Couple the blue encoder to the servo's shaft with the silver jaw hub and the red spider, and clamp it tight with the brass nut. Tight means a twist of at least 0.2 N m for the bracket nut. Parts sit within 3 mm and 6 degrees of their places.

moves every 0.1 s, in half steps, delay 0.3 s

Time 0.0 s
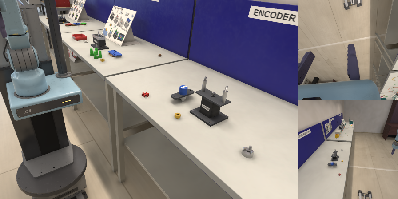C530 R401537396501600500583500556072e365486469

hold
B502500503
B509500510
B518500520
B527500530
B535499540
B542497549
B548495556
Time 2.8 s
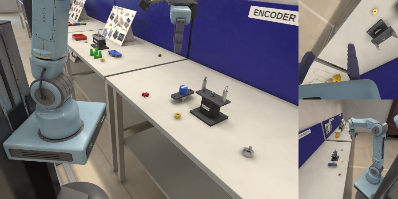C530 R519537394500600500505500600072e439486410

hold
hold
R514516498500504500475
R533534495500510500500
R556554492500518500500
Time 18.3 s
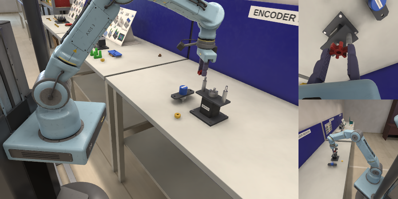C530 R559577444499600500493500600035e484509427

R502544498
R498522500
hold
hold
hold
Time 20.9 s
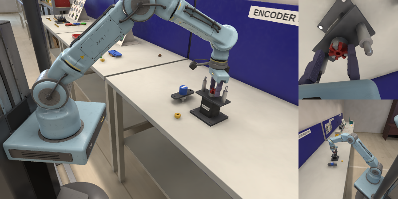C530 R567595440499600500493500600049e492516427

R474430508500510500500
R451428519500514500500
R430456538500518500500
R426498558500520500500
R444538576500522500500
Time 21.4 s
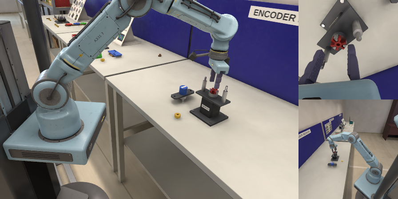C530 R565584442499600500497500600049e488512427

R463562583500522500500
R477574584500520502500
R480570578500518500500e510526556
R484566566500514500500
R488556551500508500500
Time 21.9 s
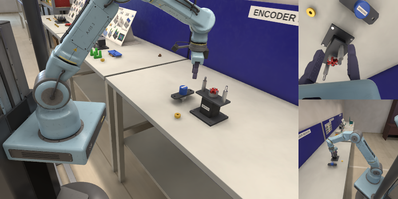C530 R549586458500600501516499599049e477505435

R494542525500504500500
R494528511
R497512504
hold
hold
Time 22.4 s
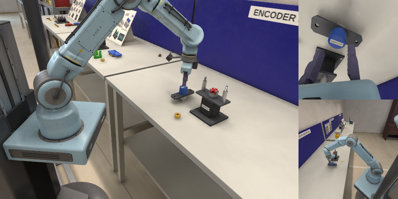C530 R545602474500600500527500596049e480512446

R501514496
R499528494
R499534494
R498532498
R498528498
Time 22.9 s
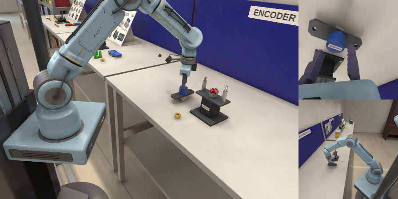C530 R545605474500600500527500596049e481512447

R501518496
R499508496
hold
R500500500
hold
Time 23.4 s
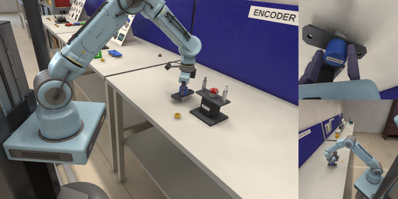C530 R545613473500600500527500596049e483515447

R500500500500500500460
R500500500500500500460
R500500500500500500460
R500500500500500500460
R500500500500500500490
R500500500500500500490
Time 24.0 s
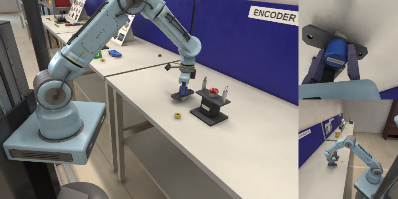C530 R545613473500600500527500596038e483515447

R500498500500500500490
R501482496
R502460490
R504432472
R506414458500498500500
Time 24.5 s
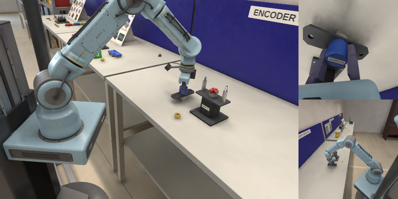C530 R545613472500600500527500596037e483515447

R508410451500488500500
R508414449500474500500
R508422451500456500500
R507432457500442500500
R506438462500434500500
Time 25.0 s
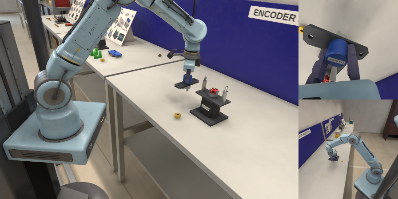C530 R546593463500600501520499598037e477507440

R505440464500434500500
R506442462500432500500
R508446463500430500500
R516456460500430500500
R529468458500430500500
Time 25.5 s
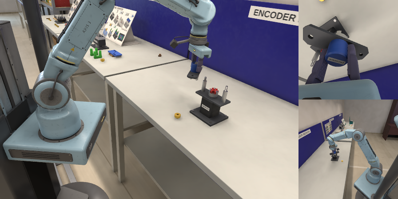C530 R547575452500600501465499594037e473502429

R543496460500434500500
R549524469500438500500
R546538477500448498500
R539538482500460498500
R526530490500476498500
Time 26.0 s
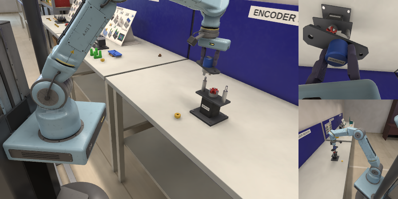C530 R555568441499600500415499553037e477502421

R515526496500488500500
R504514499
hold
hold
hold
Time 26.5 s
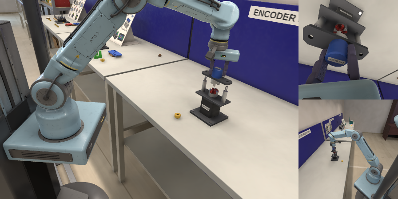C530 R563577438499600500404499529037e485509418

hold
R500502500
R500506500498500500500
R500510500
R500510500
R500510500
R500510500
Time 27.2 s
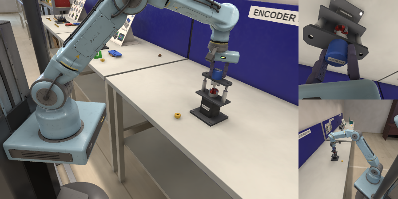C530 R563578437500600500404500529037e486510418

R500510500
R500510500
R500510500
R500510500
R500510500
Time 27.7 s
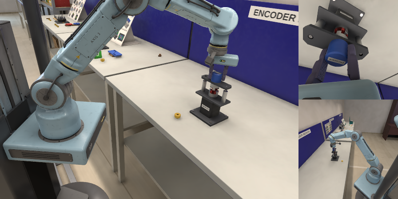C530 R563581437500600499404500529037e487510418

R500510500
R500508500
hold
hold
R500502500500500500510
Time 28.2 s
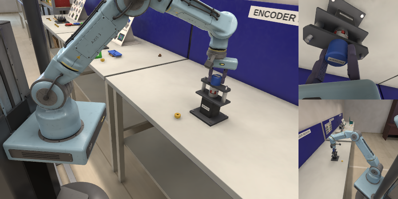C530 R563584437499600499404500529037e487511418

R500502500500500500509
hold
hold
R500500500
R496496501
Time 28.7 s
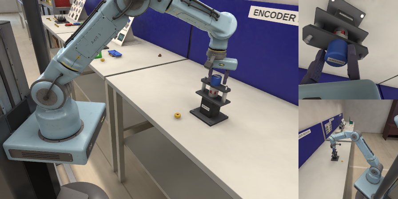C530 R563585437500600500404500529046e487511418

R494490501
R494472499
R492458489
R475448462500498500500
R458456443500494500500
R440506452500492500500
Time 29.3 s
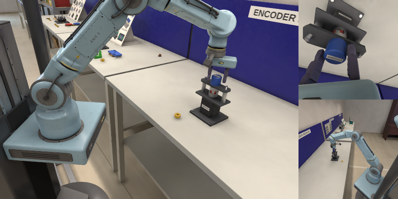C530 R562582437500600500404500529046e486510418

R431560475500490500500
R430590493500490500500
R435598504500490500500
R440600511500490500500
R442596511500492500500
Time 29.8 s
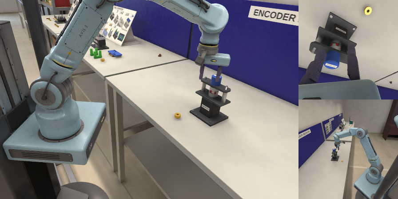C530 R549580427500600500403500523046e475501412

R450584509500494500500
R463570506500496500500
R477554503
R490534500
R498516502
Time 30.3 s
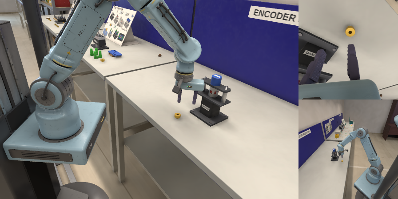C530 R533606429500600500401500516046e475501413

R500504502
hold
hold
R496518501502500500491
R493534503
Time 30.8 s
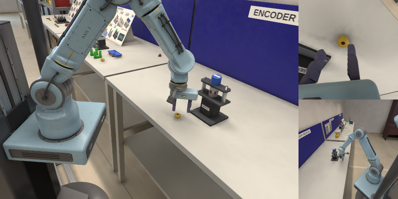C530 R530615430500600499401500515046e478503414

R497536504
R502526502
R502514498
R502506498
hold
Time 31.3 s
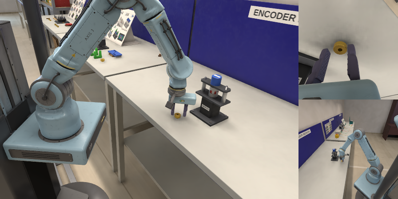C530 R530621430500600500401500515037e481506414

hold
R500500500500500500463
hold
hold
hold
hold
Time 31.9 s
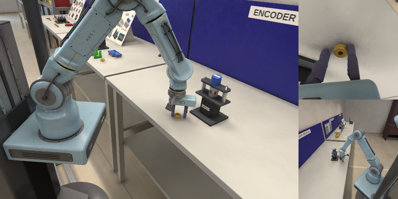C530 R530622430500600500401500515037e483507414

hold
R500496500
R502480498498498500500
R509458493498494500500
R522436487500486500500
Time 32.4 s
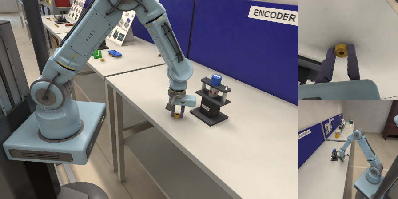C530 R530622430500600500401500515025e483507414

R534418477502478500500
R538410473500470500500
R541410472500464500500e476484482
R545410470500460500500
R545414470500460500500
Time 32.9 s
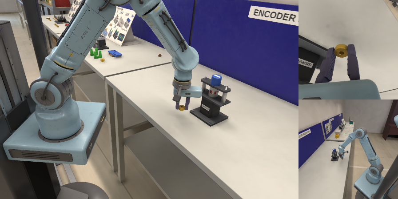C530 R534609427500600500400500505025e477502410

R552418476500460500500
R563424483500460500500
R580448496500462502500
R590472510500466502500
R588492519500472500500
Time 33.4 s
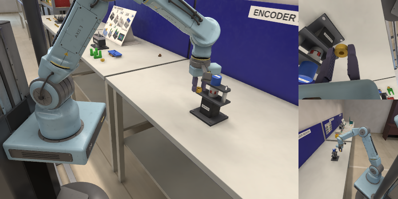C530 R546584420501600500405500469025e473500405

R574504521500480500500
R551512514500488500500
R531518509
R512510504500498498500
R504502503
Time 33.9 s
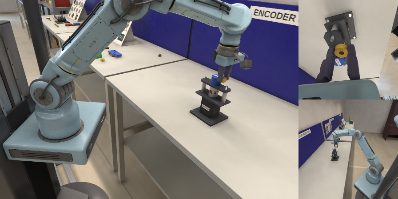C530 R568577422499600500418499443025e489513406

hold
hold
R500504500
R500508500
R500510500498500502500
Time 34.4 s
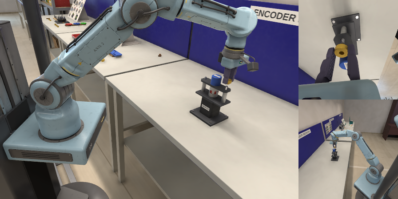C530 R572579423500600500420500441025e493516407

R500510500
R502512500500500500500
R500512498
R500512500
R500510502
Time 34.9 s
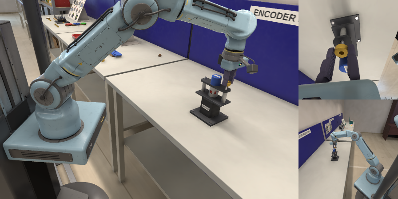C530 R572582423499600499420499441025e494517407

R500506500
hold
hold
R499502504500530498500
R497502506500562498500
R499502508500586498500
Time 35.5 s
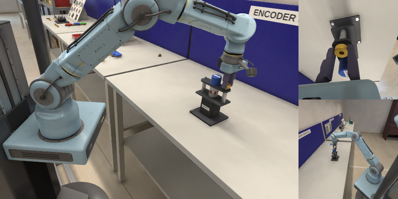C530 R572583423499600499419499441025e494518407

R498502510500596500500
R500502510500604500500
R504502511498604500500
R507502509498606500500
R509502509500606498500
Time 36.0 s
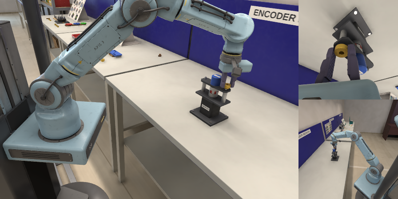C530 R571583425500600500400500496025e493516411

R511502508500606498500
R511502506498610500500
R514502502498612500500
R514502500500610500500
R514502498500612498500
